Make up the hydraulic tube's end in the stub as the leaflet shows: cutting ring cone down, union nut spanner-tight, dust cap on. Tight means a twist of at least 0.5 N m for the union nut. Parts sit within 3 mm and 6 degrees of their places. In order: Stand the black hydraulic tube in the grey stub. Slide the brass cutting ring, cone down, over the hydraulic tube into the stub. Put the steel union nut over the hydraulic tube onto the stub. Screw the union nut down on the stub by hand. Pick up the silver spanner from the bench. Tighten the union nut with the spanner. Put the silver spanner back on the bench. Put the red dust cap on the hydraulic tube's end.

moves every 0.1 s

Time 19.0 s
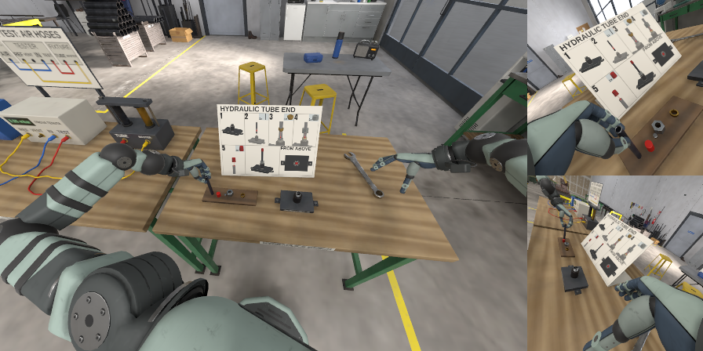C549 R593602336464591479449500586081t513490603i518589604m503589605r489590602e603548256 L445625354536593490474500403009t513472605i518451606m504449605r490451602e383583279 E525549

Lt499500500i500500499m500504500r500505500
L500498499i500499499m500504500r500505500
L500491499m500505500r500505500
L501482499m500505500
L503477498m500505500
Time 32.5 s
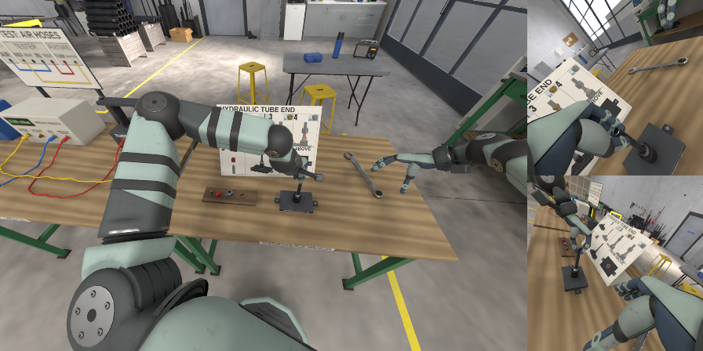C549 R592602335464591479449500586081t513490603i518589604m503589605r489590602e603548256 L530615346520598494466501406005t513471605i518451606m503455605r489458602e450545325 E525549

hold
Lt500501500i500498500m500498500r500498500
Lm500498500r500498500
Lt500505500i500495500m500494500r500494500
Lt500506500i500494500m500491500r500493499
Lt500504500r500489500
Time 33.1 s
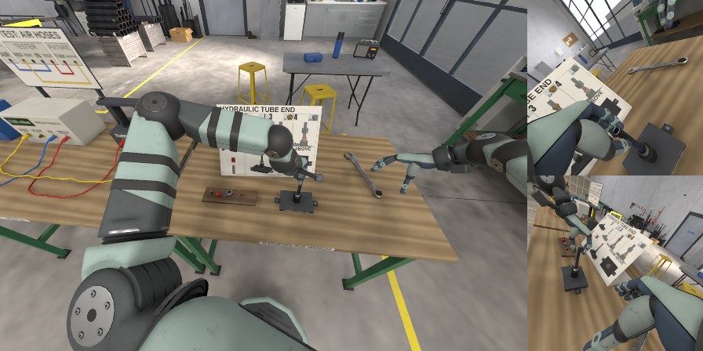C549 R592602335464591479449500586081t513490603i518589604m503589605r489590602e603548255 L530616346519598494466501406018t513477605i518445606m503447605r489451601e450545325 E525549

Lr500491500
hold
hold
hold
hold
L498496499t500502500i500498500m500497501r500498500
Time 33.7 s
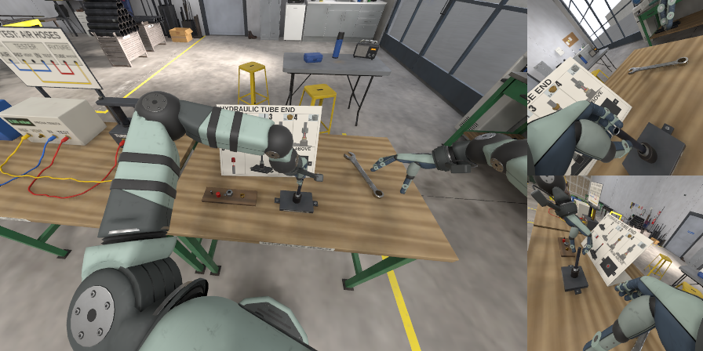C549 R592602335464591479449500586081t513490603i518589604m503589605r489590602e603548255 L530615346519598494466501406021t513478605i518443606m503445605r489444602e450545324 E525549

L494490501t500505500i500495500m500494501r500494500
L487486503t500509499i500492499m500491500r500491500
L479486505t500511500i500490500m500489500r500489500
L472490507t500512500i500489500m500489500r500489500
L467495508t500512500i500488500m500489500r500489500
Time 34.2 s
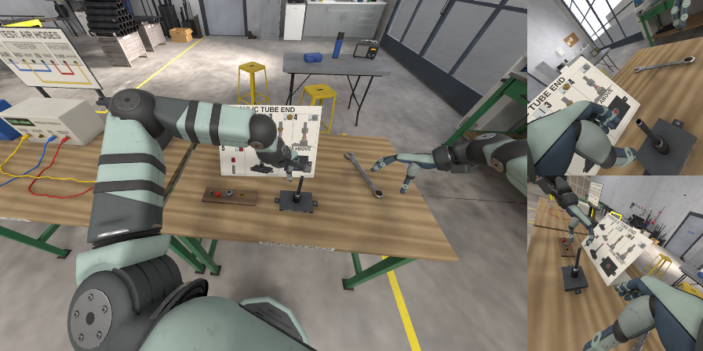C549 R592602335464591479449500586081t513490603i518589604m503589605r489590602e603548256 L520610349520598494466501406047t513491605i518431606m503431606r489430602e441543323 E525549

L469499507m500492500
L477500505
L487500503
L495500501
L499499499
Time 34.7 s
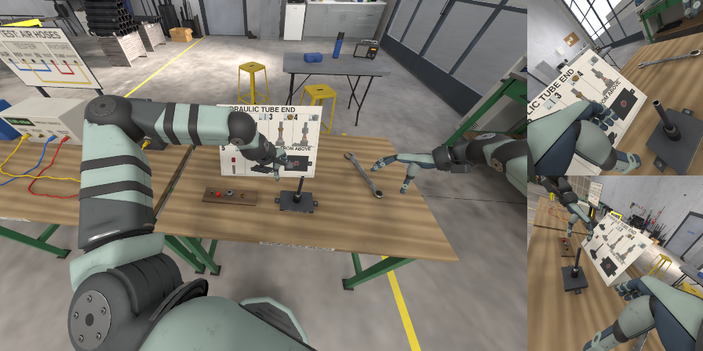C549 R593602335464591479449500586081t513490603i518589604m503589605r489590602e603548256 L512610351520598494466501406060t513497605i518424605m503424606r489424602e430545321 E525549

hold
hold
Li499500500m500501500
Lt500503500i498496500m500511497r500506500
Lt500508500i497491500m501530484r501526492
Lt500511499i496489499m502535468r502540472
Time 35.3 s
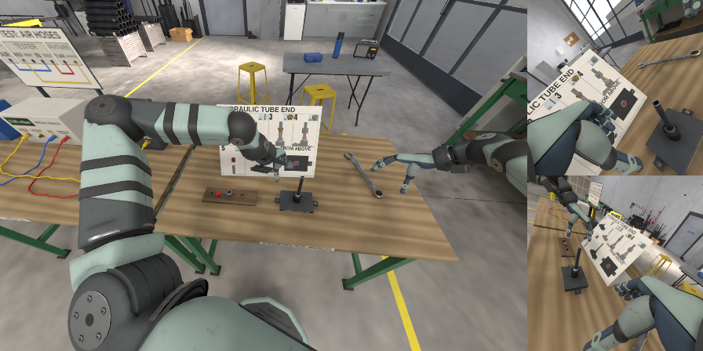C549 R593602335464591479449500586081t513490603i518589604m503589605r489590602e603548256 L512610351519598494466501406058t513502605i516417605m504446597r490441598e430545321 E525549

Lt500510498i497491498m502526465r502534458
Lt500506499i498496499
hold
Lm500501495r500501494
Lm500500496r500499496
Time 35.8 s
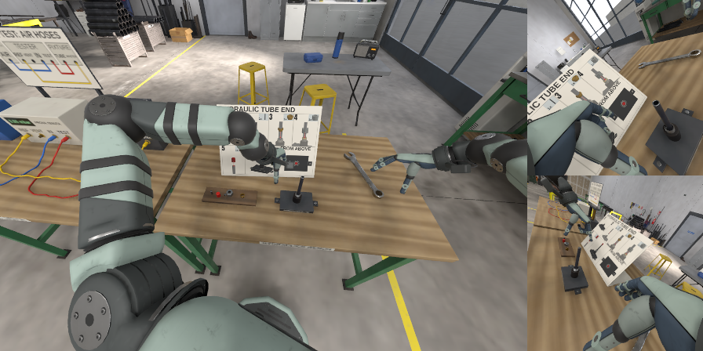C549 R593602335464591479449500586081t513490603i518589604m503589605r489590602e603548256 L512610351519598494466501406060t513510603i513411604m505464565r492467558e430544321 E525549

L496503499500501500500t500492501i500503501e495508502
L489509498499503498500t500490498i499506501m500500498r500499498
L480518498497507496500t500489494i500509498
L470527498496510494500t500490490i500510494
L463534497496512493500t500491489i500510490
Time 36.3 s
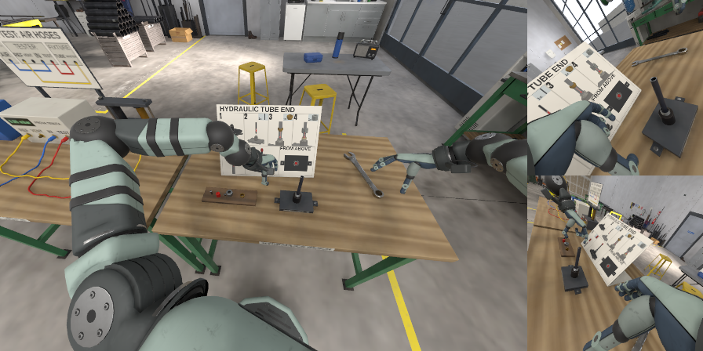C549 R592602335464591479449500586081t513490603i518589604m503589605r489590602e603548255 L503619350524596487455499411039t513495597i513424601m505464562r492466556e418554319 E525549

L461536496495514492500t500490492i500509489
L461536496495514492500t500490495i500509492
L461535497496513493500t500494498i501510496
L463533496497510494500t500498499i500503499
L466527495498506496500t500497500i500503500
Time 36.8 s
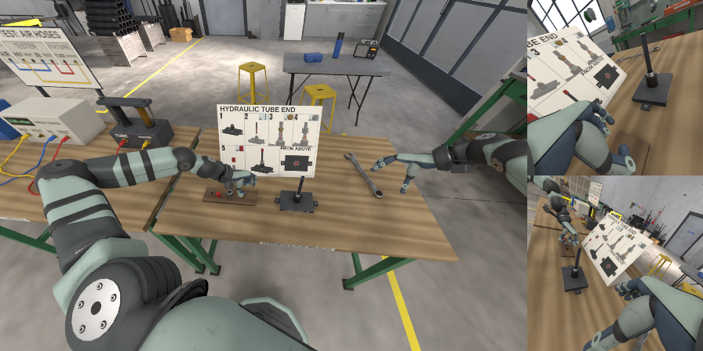C549 R593602335464591479449500586081t513490603i518589604m503589605r489590602e603548256 L483638348532591474437500422023t513486591i513436592m505464562r492466556e398570306 E525549

L472521495t500500499
L479514496500501500500t500497500i500504499m500500498r500500498
L487508498t501500500i500502500m500499500r500500499
L494503499t500502500m500500501r500500501
L499500499t500499499i500503499m500500499r500500499
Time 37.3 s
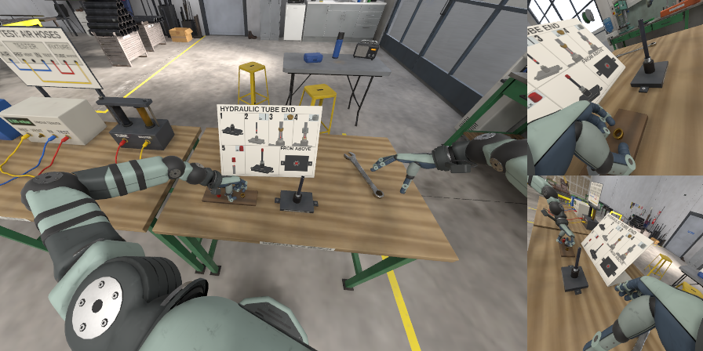C549 R593602336464591479449500586081t513490603i518589604m503589605r489590602e603548256 L475643347532591473436500423021t513485590i514439592m505463562r492466555e393574300 E525549

Lt500499500i500499500m500500501r500500501
Li500502499m500500499r500500499
Li500498501m500500501r500500501
hold
L501499499
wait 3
L502503502t500497500i500504500
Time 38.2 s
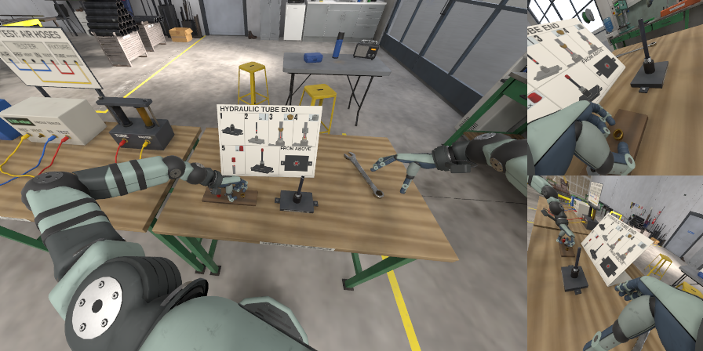C549 R593602335464591479449500586081t513490603i518589604m503589605r489590602e603548256 L475643347532591473436500423020t514483590i514438592m505463562r492466555e393574300 E525549

L504507506t500498500i500502499
L505510507t500496499i500504498m500500497r500500498
L504510505t500498500i500502500m500501500r501500500
L503510502t501500500i500501500m500500501r500500501
L501508501t500498500i500503500m500500499r500500499
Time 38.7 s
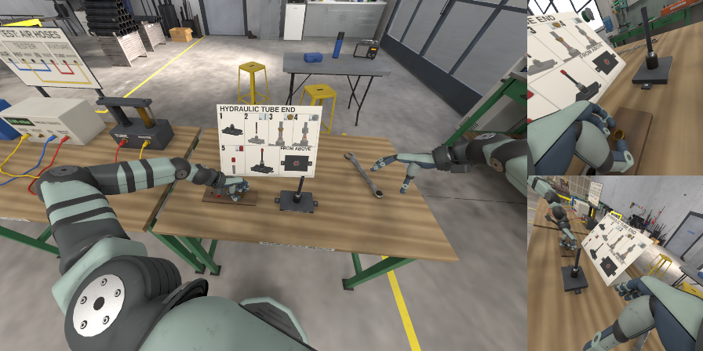C549 R593602335464591479449500586081t513490603i518589604m503589605r489590602e603548256 L477648350532591473436500423014t514480590i514442591m505464562r492466555e396573304 E525549

L501504499t500499500i500500501m500499500r499500500
L500501499i500502500
Li500499500r500500501
L500499499t500499500i500502500m500500501
Lt501496500i501505500
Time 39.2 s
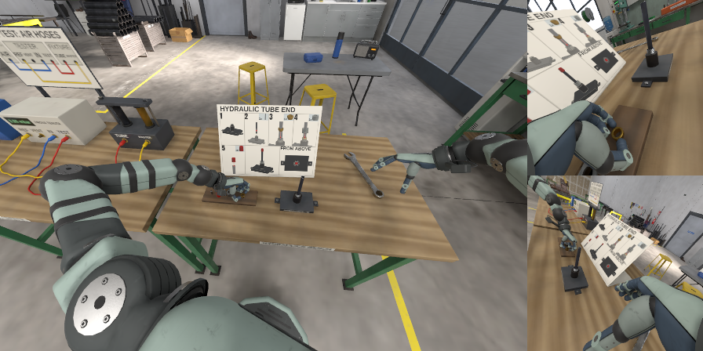C549 R593602335464591479449500586081t513490603i518589604m503589605r489590602e603548256 L477650351532591473436500423013t514478590i514443591m505463562r491466555e397574305 E525549

Lt501496500
Lt501496500i501505500
Lt500499500i500501500
Lt500500499i500502499m500500499r500500499
L500498499t500498498i500503498m500500497r500500497
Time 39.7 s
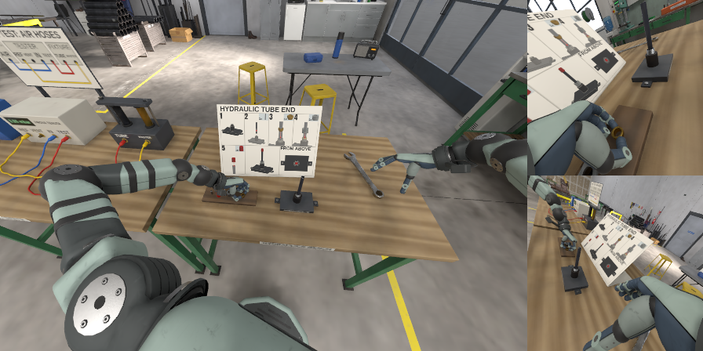C549 R593602335464591479449500586081t513490603i518589604m503589605r489590602e603548256 L477650351532591473436500423008t515476591i515447592m505463562r492466555e397574305 E525549

L500494499
L501488499t500496499i500504499m500500497
L504485499499499499500i501504499m500500497r500500498
L509482499498499498500r500500498
L518478499497497496500i501504498m500500497r500500498
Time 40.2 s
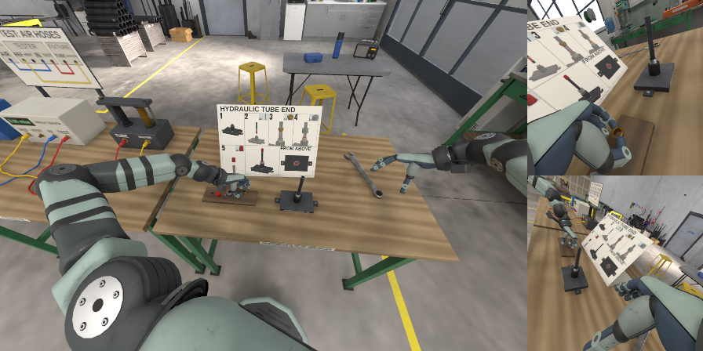C549 R593602335464591479449500586081t513490603i518589604m503589605r489590602e603548256 L480643351535590472437500422007t514475590i515449592m505463557r492466551e396572305 E525549

L527472500496495494500r500500498
L533468500495494492500
L536466500495493491500m500499498r500499498
L537465500495493491500
L537464500495493491500e514494513
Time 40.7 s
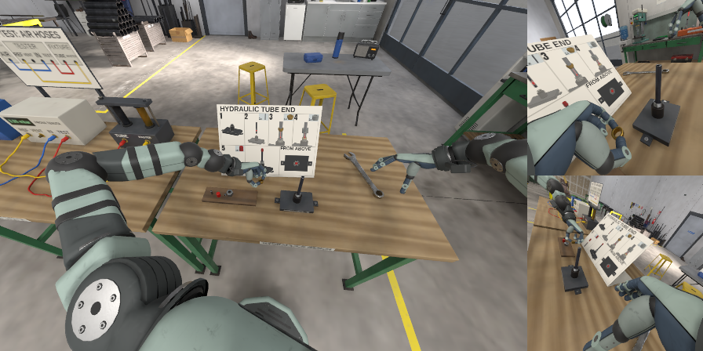C549 R593602335464591479449500586081t513490603i518589604m503589605r489590602e603548256 L496628351549582470446501416007t514475590i515449591m505462554r492465549e401568309 E525549

L537464500495493491500
L537467499494493491500
L537470498495494492500
L536476496496495493500
L533485492498496495500
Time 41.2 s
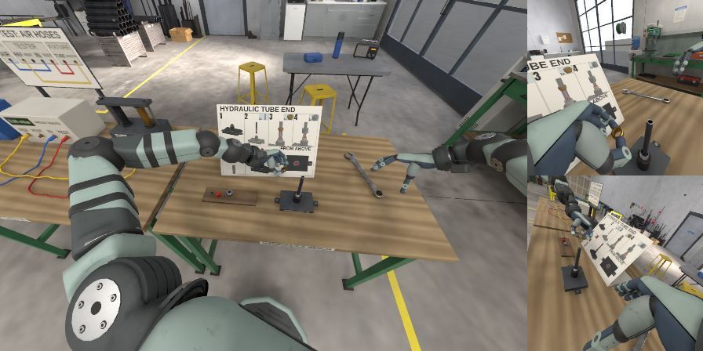C549 R593602335464591479449500586081t513490603i518589604m503589605r489590602e603548256 L518610351565570469457500410007t514475590i515449591m505462554r492465548e410564316 E525549

L529495490499498497500
L523500490499499499500
L517501491
L509501494
hold
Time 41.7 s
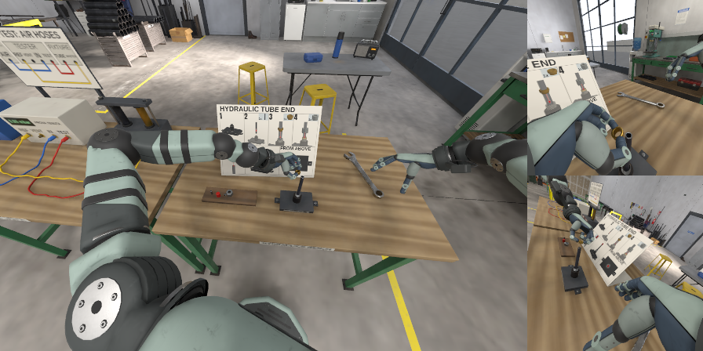C549 R592602335464591479449500586081t513490603i518589604m503589605r489590602e603548255 L527610347566568469458500409007t514475590i515449591m505462554r492465548e418562321 E525549

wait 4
L499500499
hold
hold
hold
L503502498495501498500
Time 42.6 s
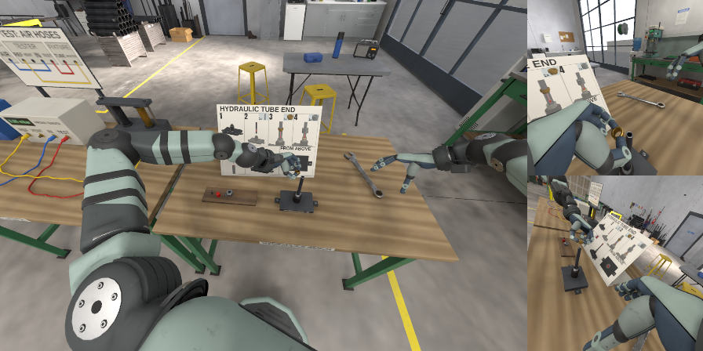C549 R593602335464591479449500586081t513490603i518589604m503589605r489590602e603548255 L527610348566568469458500409007t514475590i515449591m505462554r492465548e418562321 E525549

L506504496490501496500
L508504495490501496500
L507502496494501498500
L507500495
L506499496501500502500
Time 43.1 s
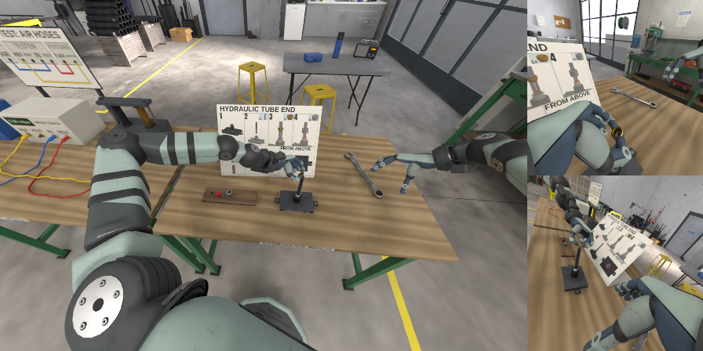C549 R593602335464591479449500586081t513490603i518589604m503589605r489590602e603548255 L530612346568561460456490411007t514475590i515449591m505462554r492465548e421564322 E525549

L504499497503500508500
L501500498506500513500
L500500498508500516500e520482504
L500500498508500517500
L500500499507500516500
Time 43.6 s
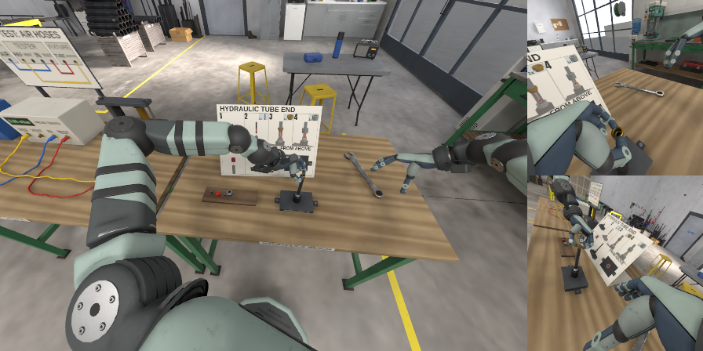C549 R593602335464591479449500586081t513490603i518589604m503589605r489590602e603548255 L531613345555576466458490410007t514475590i515449591m505462554r492465548e429556324 E525549

L500501499506500513500t501496498i500504499r500499500
L500500499504500507500
hold
L498500499500500501500
hold
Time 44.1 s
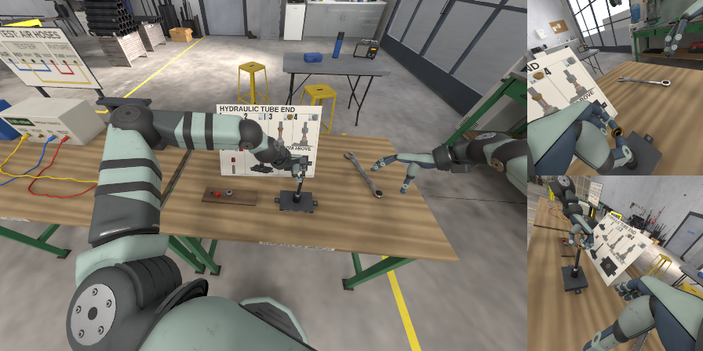C549 R592602335464591479449500586081t513490603i518589604m503589605r489590602e603548255 L531613346543586472460490409007t515475590i515448592m505462554r492464548e434551325 E525549

hold
hold
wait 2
L500500498
hold
hold
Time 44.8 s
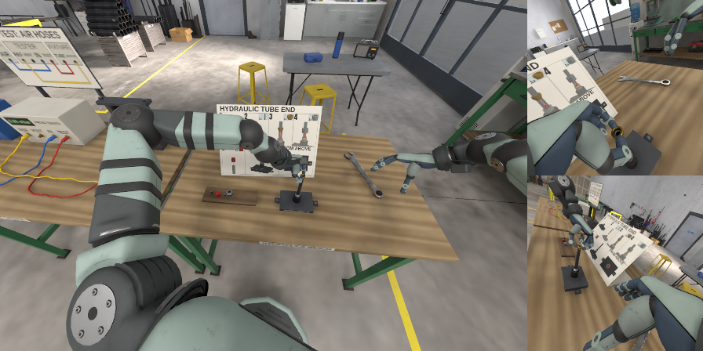C549 R593602335464591479449500586081t513490603i518589604m503589605r489590602e603548255 L531613345542586471460490409007t515475590i515448592m505462554r492464548e435551325 E525549

hold
L500507499
L500516499502500501500
L499524499503500502500
L499527499503500503500
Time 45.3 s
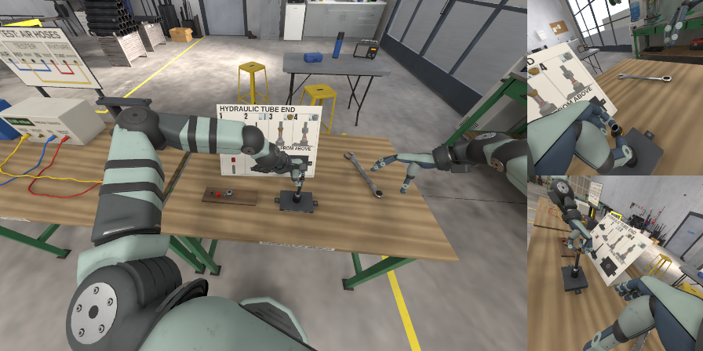C549 R593602335464591479449500586081t513490603i518589604m503589605r489590602e603548256 L531619346541587473460491409007t515475590i515448592m505462554r492464548e436553326 E525549

L499530499503500503500
L500530499504500503500e509517506
L500527499504500502500
L499523499503500502500t500497500i501505498
L499517499
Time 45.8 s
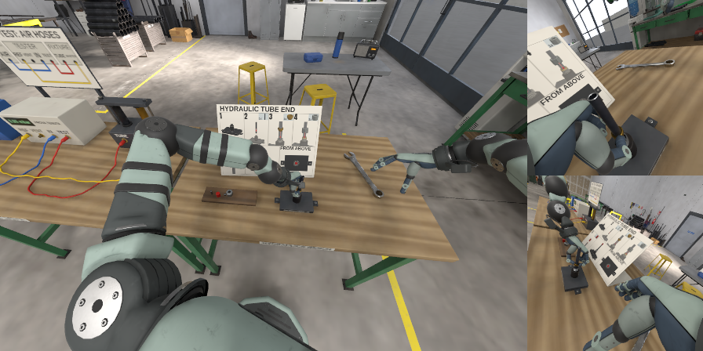C549 R592602335464591479449500586081t513490603i518589604m503589605r489590602e603548255 L531634346537591478460494408007t515475590i515448592m505462554r492464548e440560328 E525549

L499512499
L499506499
hold
hold
hold
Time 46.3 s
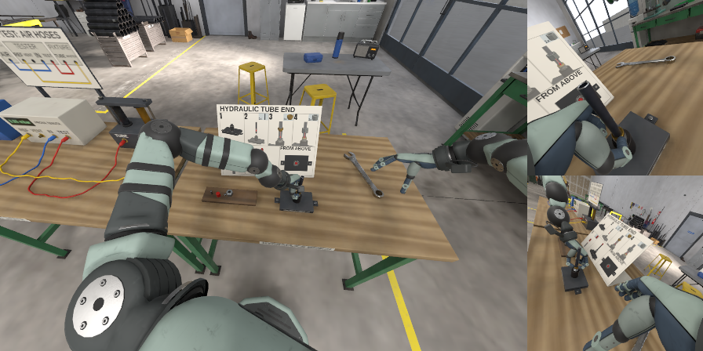C549 R593602335464591479449500586081t513490603i518589604m503589605r489590602e603548256 L531637346537591479460495408007t515476591i515450591m505462554r492464548e441561329 E525549

Lt500498499i500501500
Lt500499500i500500501
Lt500501500i500499500
hold
Lt500501499i500499500
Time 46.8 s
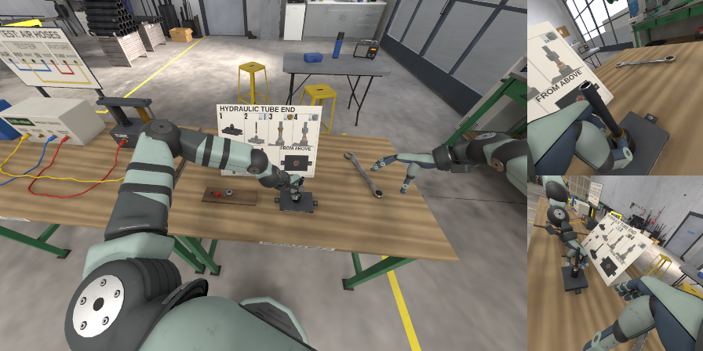C549 R593602335464591479449500586081t513490603i518589604m503589605r489590602e603548256 L531637346537591479460495408009t515477592i516449590m505462554r492464548e441562329 E525549

Lt500502500i500498501
Lt499505499i499493501
Lt499505499i498491502m500501504r500501503
Lt499502499i497490502m500501506r500502505
Lt500499500i499496501m500501506r500502505
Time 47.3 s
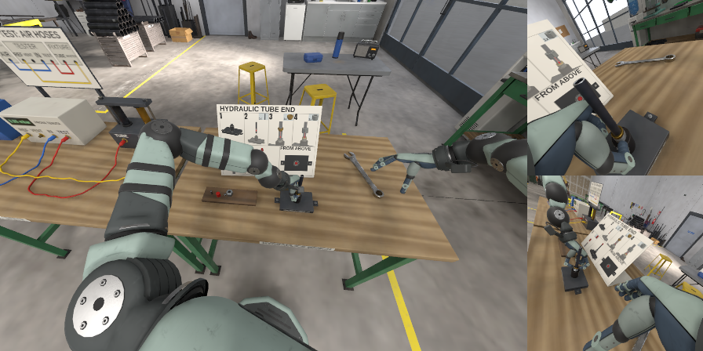C549 R592602335464591479449500586081t513490603i518589604m503589605r489590602e603548256 L531638346536591479460495408017t514482590i514442591m505463556r492465550e441562329 E525549

L495497501i500500501m500500504r500501504
L488494505i500502500m500500503
L478493507500501500500t499504500i499496500
L470493508500503499500t499505500i499495500r500500501
L460495506501507499500
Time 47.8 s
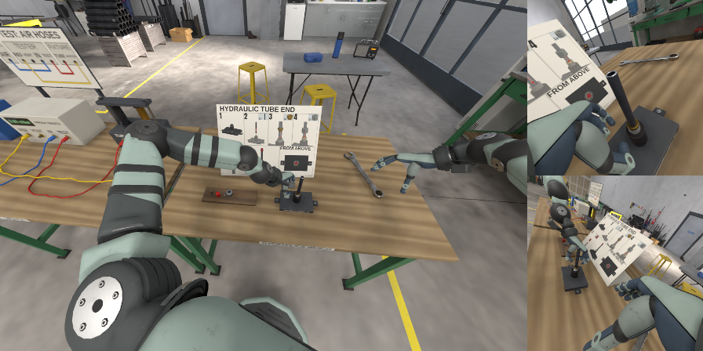C549 R592602335464591479449500586081t513490603i518589604m503589605r489590602e603548255 L523636348536591478458495409020t514484591i514437592m505463562r492466555e431561326 E525549

L452498503501512499500
L446500501501516499500t500501500
L444501500501518499500
L445501500501518499500e457513473
L446501500502518499500
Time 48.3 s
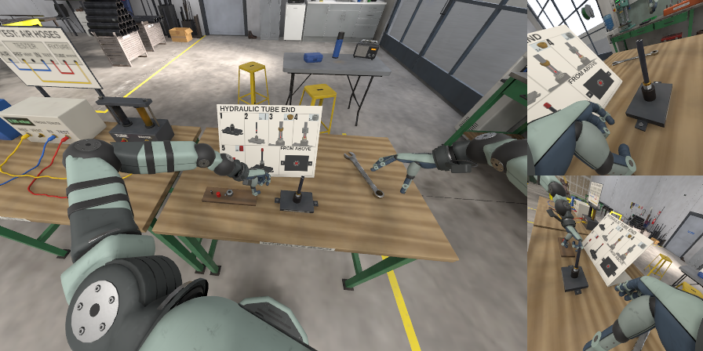C549 R593602335464591479449500586081t513490603i518589604m503589605r489590602e603548256 L495636349531590471435498424023t513486591i513436592m505463562r492466555e406566314 E525549

L446502500502517499500
L447502500501515499500
L451505500500512500500
L457509500500508500500
L466511500
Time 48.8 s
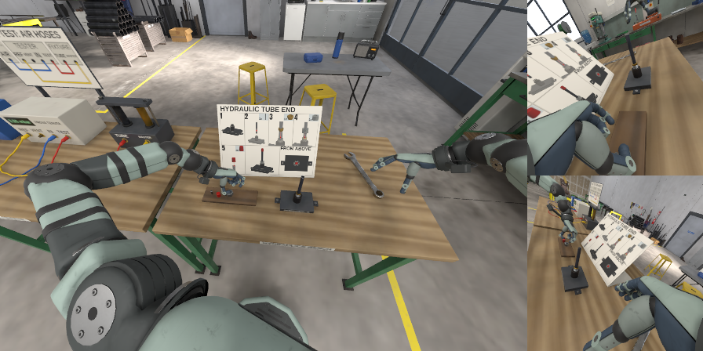C549 R593602335464591479449500586081t513490603i518589604m503589605r489590602e603548256 L471638350525591466419500441023t513486591i513436592m505463562r492466555e395571302 E525549

L475510500500501501500
L485507500
hold
hold
hold
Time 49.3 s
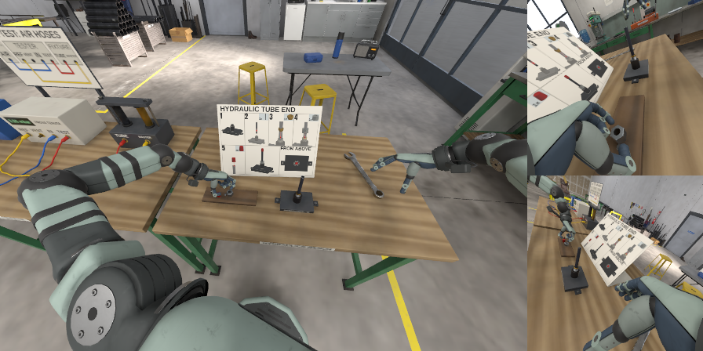C549 R593602335464591479449500586081t513490603i518589604m503589605r489590602e603548256 L461642350524591466418500442023t513486591i513436592m505463562r492466555e393572300 E525549

hold
hold
L500498499
hold
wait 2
L505503502t500497500i500503500
